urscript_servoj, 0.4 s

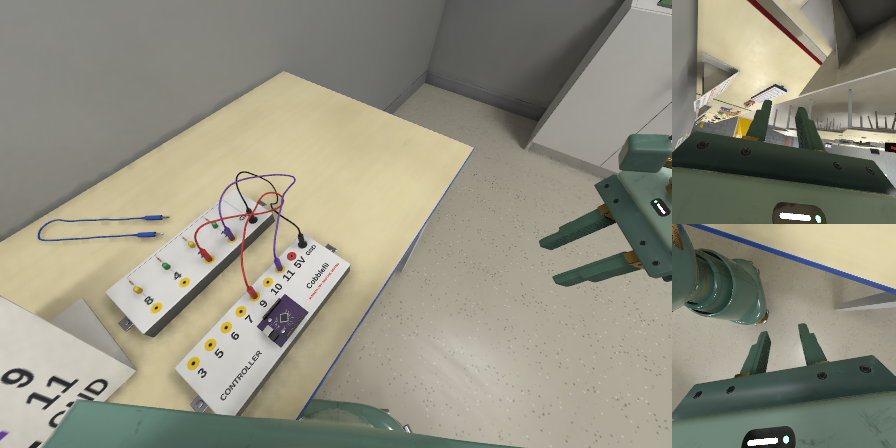R joints 67 80 -41 136 138 -104 -2, 366 -261 184, 0 35 -94, 100 0 0, 40. L joints 37 135 -60 77 151 -134 -4, 59 720 348, -70 3 -71, -4 -100 0, 34. Torso joints 214. Base. Head 5 56. Camera 193 7 485, 56 5 -83, 9 -100 0
servoj([1.1655, 1.3906, -0.7234, 2.3789, 2.4173, -1.8115, -0.0352]) # right
rq_move(162) # right
servoj([0.6508, 2.3585, -1.0436, 1.3395, 2.6376, -2.3440, -0.0731]) # left
rq_move(176) # left
set_torso([0.214])
set_base([0.000, 0.000, 0.0000])
set_head([0.0864, 0.9769])

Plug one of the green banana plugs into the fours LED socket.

servoj([1.1635, 1.3931, -0.7232, 2.3777, 2.4172, -1.8099, -0.0397]) # right
servoj([0.6525, 2.3623, -1.0439, 1.3445, 2.6380, -2.3429, -0.0717]) # left
set_base([0.002, 0.019, -0.0859])
